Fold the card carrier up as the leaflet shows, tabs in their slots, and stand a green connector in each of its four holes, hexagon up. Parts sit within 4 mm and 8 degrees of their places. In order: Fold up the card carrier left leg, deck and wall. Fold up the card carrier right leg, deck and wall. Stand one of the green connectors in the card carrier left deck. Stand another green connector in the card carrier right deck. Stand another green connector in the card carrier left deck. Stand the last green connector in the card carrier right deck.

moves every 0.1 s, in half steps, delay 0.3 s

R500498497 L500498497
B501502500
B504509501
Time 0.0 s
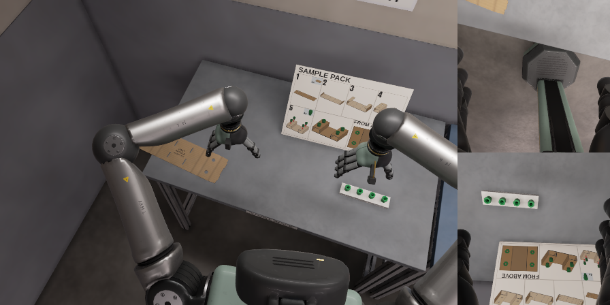C561 R590756370500600500402500520126t500425645i523574647m500574647r477574647e632679309 L493755389500600500598500481126t500576645i523426647m500426647r477426647e432677348

B507518503
B511527504
B515535506
B518542507
B520549508
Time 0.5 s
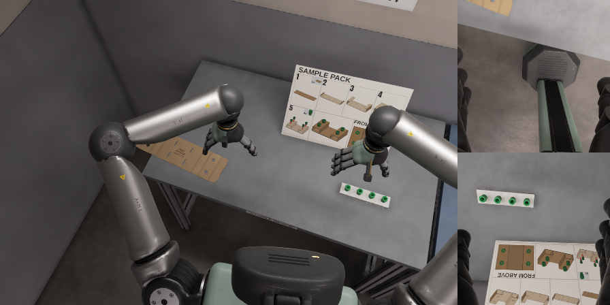C561 R584756374500600501402500519126t500425645i523574647m500574647r477574647e625679315 L487754392500600501598500482126t500576645i523426647m500426647r477426647e425677352

B522554508
B524558508
B525561509
B525563510
B525563510
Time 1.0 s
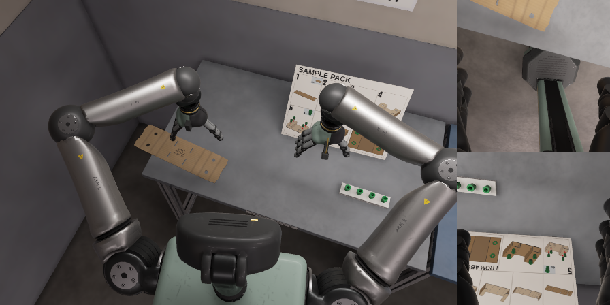C561 R555756392500600500401500516126t500425645i523574647m500574647r477574647e599679334 L458755408500600500599500485126t500576645i523426647m500426647r477426647e398677365

B526563510
B525560509
B524557509
B521552508
B519546507
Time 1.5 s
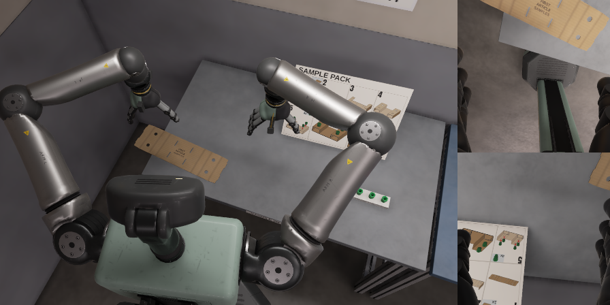C561 R515756416501600500401501512126t500425645i523574647m500574647r477574647e565679357 L417755428501600500599499489126t500576645i523426647m500426647r477426647e362677381

B517541507
B513533505
B509523504
B506515503
hold
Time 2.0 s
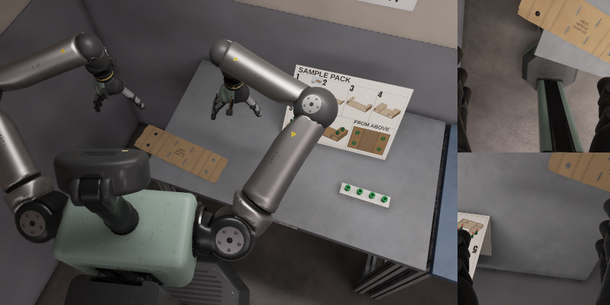C561 R490756429501600500400501510126t500425645i523574647m500574647r477574647e541678372 L392755439501600500600499491126t500576645i523426647m500426647r477426647e337677391

hold
hold
hold
hold
hold
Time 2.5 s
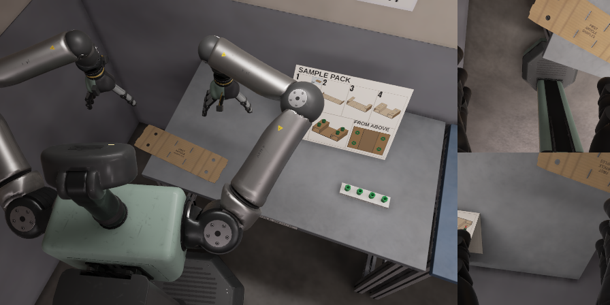C561 R489756430500600500400500510126t500425645i523574647m500574647r477574647e537679375 L391755439500600500600500491126t500576645i523426647m500426647r477426647e333677392

R482510501500502500500t500501500i500499500m500499500r500499500e486496509 L492512504500484500500e506500502
R472522501500504500500t500505502i500497501m500497501r500497501e475490513 L491522508500470500500e506496502
R466528502500506500500t500501500i500499500m500499500r500499500e468488516 L492526511500464500500e508496503
R465528503500506500500t500505502i500498501m500498501r500498501e468490516 L492526511500464500500e508498503
R465528503500506500500t500499499i500500499m500500499r500500499e468492516 L489528512502464501500e508498503
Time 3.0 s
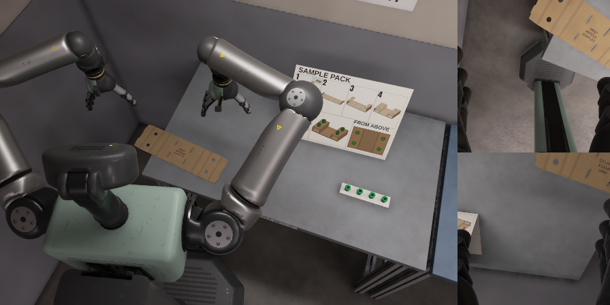C561 R485759431501600500401501511126t500426645i523573647m500573647r477573647e534677376 L389757441500600500600500503126t500576645i523426647m500426647r477426647e333676392

R466526502502506501500t500502499i500497499m500497499r500497499e468494516 L489526512502464501500e508500503
R466526502502504501500t500504502i500498501m500498501r500498501e471502518 L490526510500464500500e505508506
R466526502502504501500t500499499i500500499m500500499r500500499 L490526510500464500500
R465528503500506500500t500501499i500498500m500498500r500498500 L490526513500464500500
R465528503500506500500t500503500i500497500m500497500r500497500 L490528513500466500500
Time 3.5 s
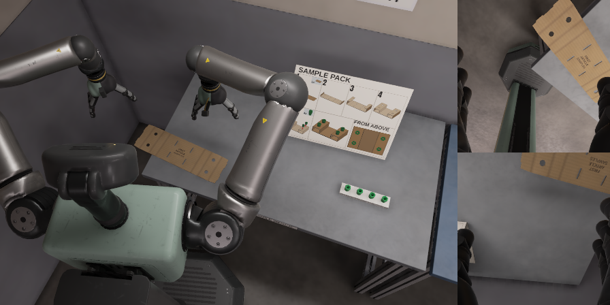C561 R476767432501600500401501516123t500429646i523570647m500570647r477570647e526675380 L386765444500600500593500536126t500576645i523426647m500426647r477426647e335676393

R466528505500506500500t500499499i500500499m500500499r500500499 L490528513502466501500
R466528502t500501500i500498500m500498500r500498500 L492526511502464501500
R466528502502504501500t500501500i500499500m500499500r500499500 L492526511501464498500
R468526503502506501500t500510502i500495501m500495501r500495501 L490526510501464498500
R466526505500506500500t500501499i500497500m500497500r500497500 L490526510500464500500
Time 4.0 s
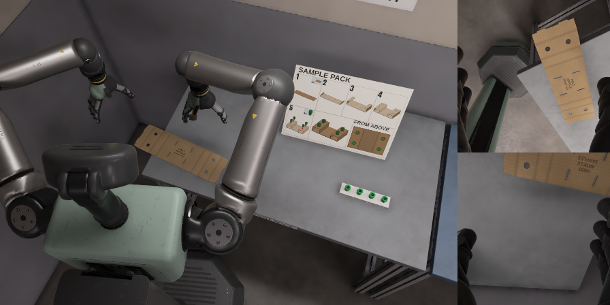C561 R466775434501600500402501521120t500430646i523568647m500568647r477568647e519680386 L384773449500600500576500565126t500576645i523426647m500426647r477426647e334682396

R465528503500506500500t500503499i500496500m500496500r500496500 L492526511502464501500
R465528503502506501500t500499499i500501500m500501500r500501500 L492528511502464501500
R468528503502506501500t500506501i500497501m500497501r500497501e467516517 L490526513500464500500
R468528503500504500500t500499500i500499500m500499500r500499500 L492526511500466500500
R466526502500504500500t500502499i500496499m500496499r500496499 L492526511500466500500
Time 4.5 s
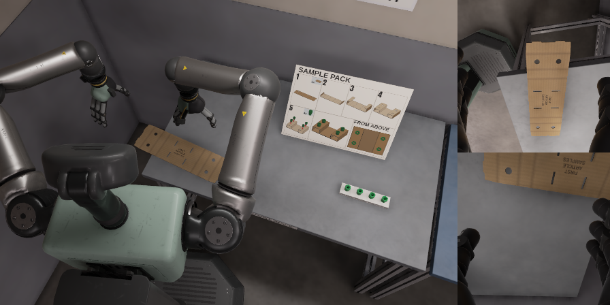C561 R457783436501600500404500527111t500435645i523563647m500563647r477563647e512685392 L381781452500600500549500587126t500576645i523426647m500426647r477426647e333688399

R466526502500506500500t500501500i500501500m500501500r500501500 L492526511500464500500
R468528503502506501500t500510501i500497501m500497501r500497501 L492526511502464501500e509518512
R468528503502506501500t500501500i500498500m500498500r500498500 L492526511502464501500
R468526503t500503499 L492526511500464500500
R466526505500504500500i500498499m500498499r500498499 L492526511500464500500
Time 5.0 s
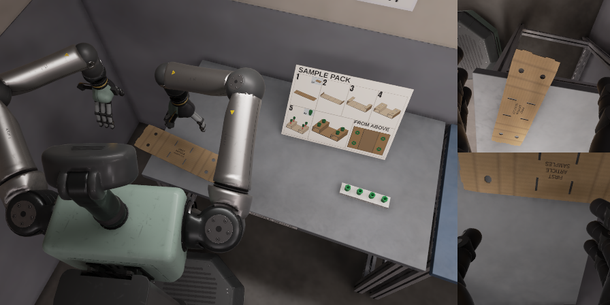C561 R447791437501600500405501532107t500438646i523562647m500562647r477562647e503690396 L378789456500600500517500599126t500576645i523426647m500426647r477426647e333694401

R468526503500506500500t500503500 L492526511502466501500
R468528503502506501500t500512501i500495501m500495501r500495501 L493526512502466501500
R468528503502506501500t500500499i500498500m500498500r500498500 L493526512500464500500
R468528503500506500500t500499500i500499500m500499500r500499500 L492526511500464500500
R468528503500504500500t500503500i500497500m500497500r500497500 L492526511500464500500
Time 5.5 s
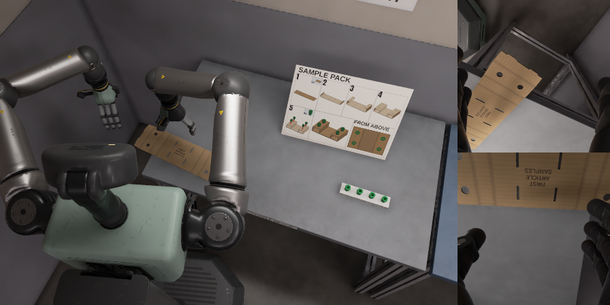C561 R438799439501600500407501536097t500443646i523558647m500558647r477558647e494697400 L375797460500600500483500599126t500576645i523426647m500426647r477426647e334700403

R469528501502504501500t500498499i500500499m500500499r500500499 L492526511500464500500
R472528501502506501500t500502500i500497500m500497500r500497500 L493526510502464501500
R476526502t500504500 L493528510502464501500
R476524502500504500500t500500499i500499500m500499500r500499500 L493528510502464501500
R476526502500504500500t500501500i500499500m500499500r500499500e463518499 L493526510500464500500
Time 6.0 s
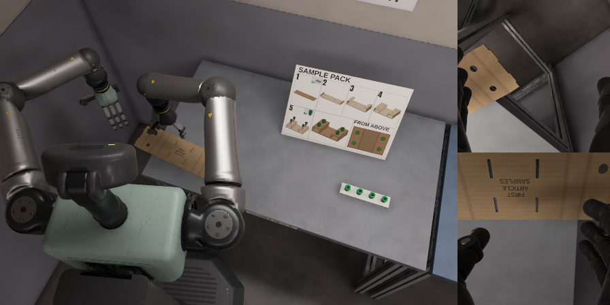C561 R428807441500600500409500541092t500444645i523555647m500555647r477555647e484704402 L372804464500600499451500587126t500576645i523426647m500426647r477426647e335707405

R479524501502504501500t500506500i500496500m500496500r500496500e470520500 L493528510500464500500
R484522501502504501500t500501500i500498500m500498500r500498500e477522500 L494528508500466500500
R491522498500504500500t500504500i500498500m500498500r500498500 L495528506502466501500
R493520500t500498500 L498528506502464501500
R493518500502502501500t500501500i500498500m500498500r500498500 L498528503503466500500
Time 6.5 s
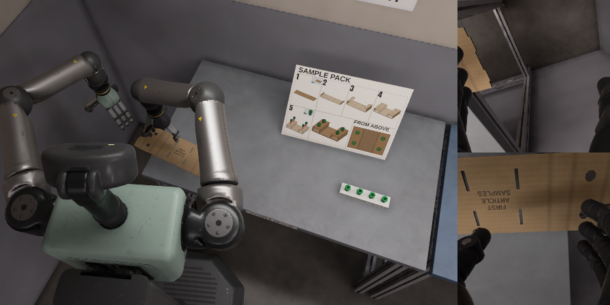C561 R422814442500600500410500545085t500449645i523551647m500551647r477551647e477710402 L370813468500600499424501565126t500576645i523426647m500426647r477426647e337714407

R494510498502502501500t500506500i500496500m500496500r500496500 L500516500501480498500
R500502497t500499500i500500499m500500499r500500499 L500502497500494500500
Ri500501500m500501500r500501500
hold
hold
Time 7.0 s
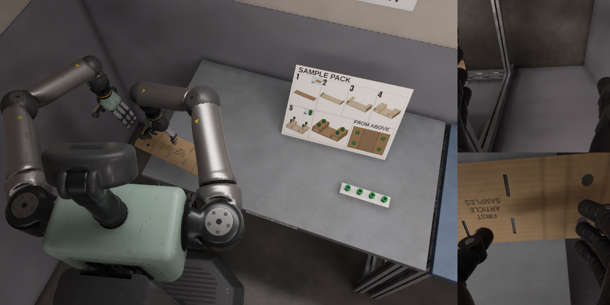C561 R420818442500600500411500546080t500451645i523549647m500549647r477549647e474713402 L369819469500600500411501546126t500576645i523426647m500426647r477426647e338719408

hold
R502496497 L502498497
R504496495 L504496495
hold
hold
R502498497
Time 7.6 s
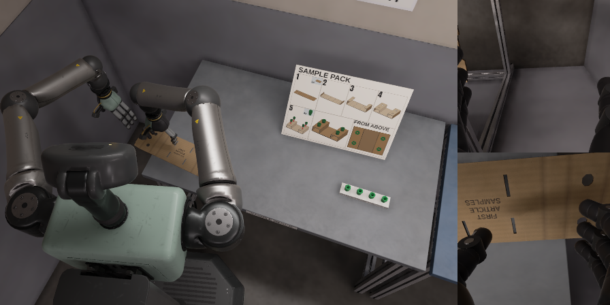C561 R420818442500600500411500546086t500448645i523551647m500551647r477551647e475713402 L369819469500600500411500546126t500576645i523426647m500426647r477426647e338719408

hold
R505518494 L512500491
R511552488 L529504482500498500500e511500506
R515564487500502500500 L541508476
R513550490 L547508475500498500500
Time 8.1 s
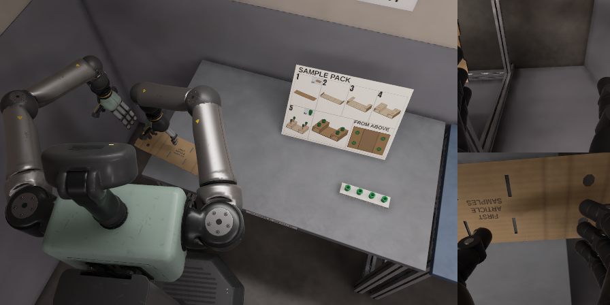C561 R421820442500600500411500546086t500447645i523551647m500551647r477551647e475714402 L370819468500600500411500546126t500576645i523426647m500426647r477426647e338719408

R509534492 L545510474500498500500
R506524492 L542508474
R516514489 L542508474500498500500
R536510482498498499500 L544510476
R553510477 L545510477500498500500
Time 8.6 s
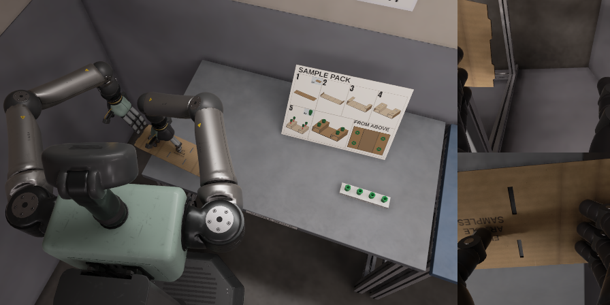C561 R423832440500600501412499547086t500448645i523551647m500551647r477551647e476722402 L383822462500600500411500545126t500576645i523426647m500426647r477426647e340720408

R559510475498498499500e546490505 L544508478
R559510475498498499500i500498500m500498500r500498500e546492505 L541508479500498500500
R558510474498498499500t500499500e547496501 L538508476500498500500
R555510474498498499500i500497500m500497500r500497500 L536508479500498500500
R555510474498498499500 L532506481500498500500
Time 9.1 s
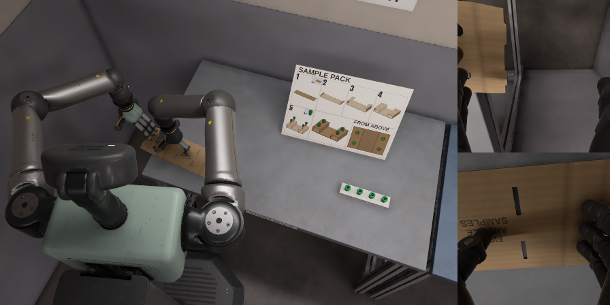C561 R436832435500600501411499545087t500448645i523552646m500552646r477553646e488718403 L394825456500600500410500543126t500576645i523426647m500426647r477426647e344722410

R558510474498498499500t500498500 L527504485
R559510475498498499500 L521504489
R557508475497496500500r500497501 L519504492
R553508477t500498500i500498501m500497501 L516504492
R544508478498498499500i500498501 L510504493500498500500
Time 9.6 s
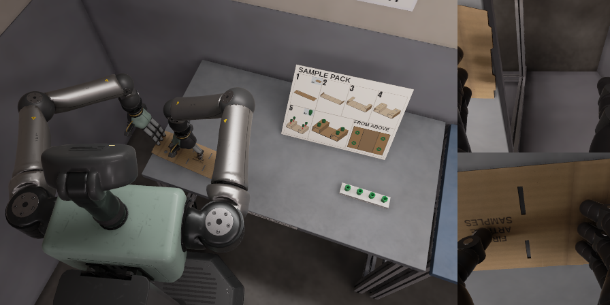C561 R447832430500600501410500543086t500448645i523551646m500552646r477552646e501716402 L400827452500600500409500542126t500576645i523426647m500426647r477426647e348724411

R539508482i500500501m500498501 L506506495e512500504
R532508484 L504508495
R529510485i500499500 L502508497
R524510488 L502506497
Rr500496500e497502500
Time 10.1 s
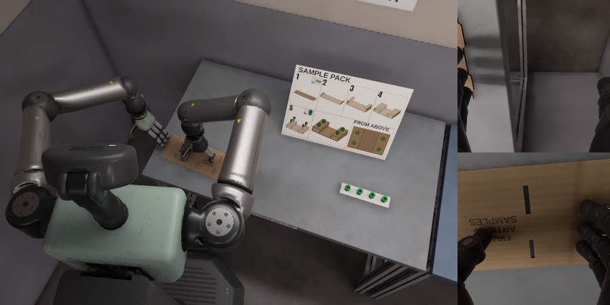C561 R458832426499600501409499542086t500447645i523552647m500552647r477552647e511715400 L403829451500600500409500541126t500576645i523426647m500426647r477426647e349725411

L501500498
hold
Rm500496500
R508504493t500497500i500501500m500497500r500498501 L500504500
R508498493r500499501 L497514500502500501500
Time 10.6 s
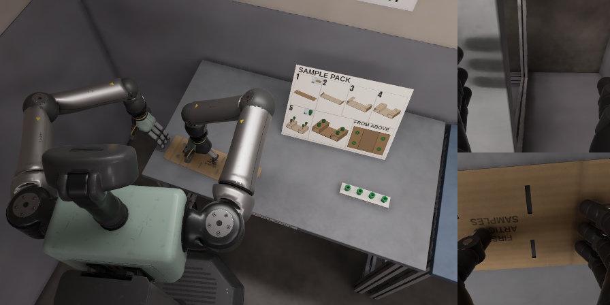C561 R459832425499600501409499541087t500447645i523551647m500552647r477550646e512714399 L403830451500600500409500541126t500576645i523426647m500426647r477426647e349726411

R505488496 L496518499
R502480497t500500501m500501500 L496518499
R496486499t500501500r500501500 L496512499
R487506500500498500500t500502500
R485518503r500502499
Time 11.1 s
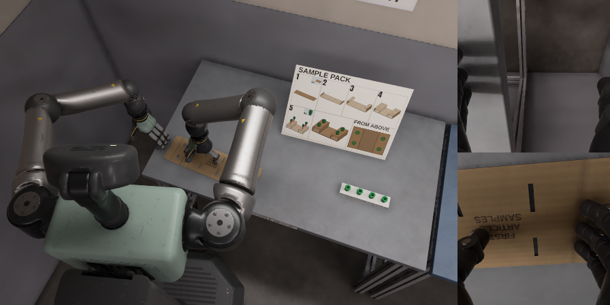C561 R460830425500600500409500542087t500445645i523552647m500549647r477550647e513712399 L402833451500600500409500541126t500576645i523426647m500426647r477426647e350728411

R486518505m500501500
R489514504i500499500
R492516501m500501500
R493518500t500501500
Ri500501500m500503500
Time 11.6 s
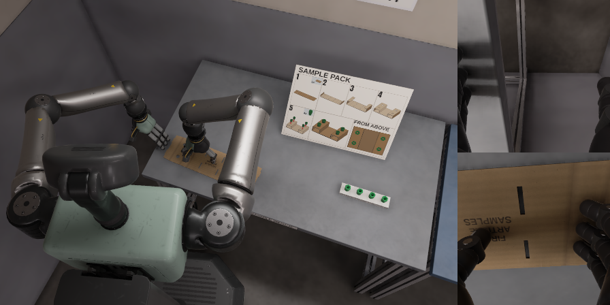C561 R457832426499600501409499541085t500446645i523551647m500550646r477549646e510714400 L402834451500600501409500541126t500576645i523426646m500426646r477426646e350728411

Rr500504500
Rt500504501m500505501r500505501
Rt500505501i500503501m500506501
R497518498m500507501r500506501 L504500498
R497520498t500506501i500504501m500508501r500507501 L512500494
R497522498i500504500m500508500 L518500493
Rt500507501m500509500r500508500 L515500494
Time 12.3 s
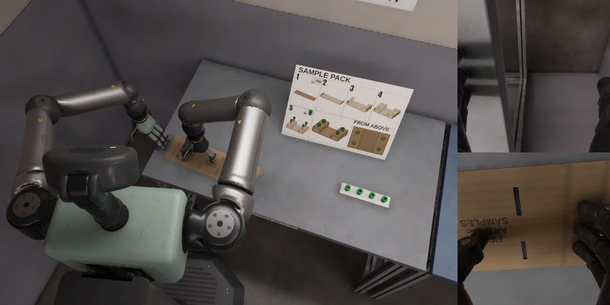C561 R457832427499600501409499541085t500445645i523549647m500548646r477548646e510715400 L402834451500600501409500541126t500576645i523426646m500426646r477426646e350728411

Ri500504500m500509500r500508500 L510500497
Rm500507500
Rt500508501i500505500r500509500 Lr500497499
Rm500501500r500510500 Li500496498r500496498
Rt500509500m500496500 Li500495498r500495498
